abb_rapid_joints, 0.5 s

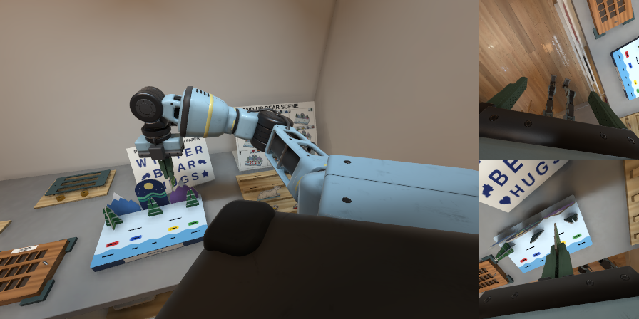R joints 102 58 -68 95 88 -106 95, 500 -369 196, -1 1 -100, -85 -52 0, 2. L joints 120 24 -69 87 -82 115 -114, 493 125 331, 0 0 -100, 0 -100 0, 110. Torso joints 461. Base. Head -63 34. Camera 118 -79 537, 37 -74 -56, -89 -45 0
T_ROB_R: MoveAbsJ [101.5,58.0,-67.8,95.0,87.6,-105.7,94.7], vmax, fine, tool0;
T_ROB_R: g_MoveTo 2.3;
T_ROB_L: MoveAbsJ [119.6,24.5,-69.3,86.5,-81.6,115.0,-114.4], vmax, fine, tool0;
T_ROB_L: g_MoveTo 110.0;
Set_torso [461.2];
Set_base [0.0,0.0,0.0];
Set_head [-63.4,34.0];

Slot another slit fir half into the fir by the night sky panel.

T_ROB_R: MoveAbsJ [101.6,46.3,-69.3,85.4,83.3,-103.9,83.2], vmax, fine, tool0;
T_ROB_R: g_MoveTo 0.3;
T_ROB_L: MoveAbsJ [119.6,24.4,-69.3,86.6,-81.6,115.0,-114.3], vmax, fine, tool0;
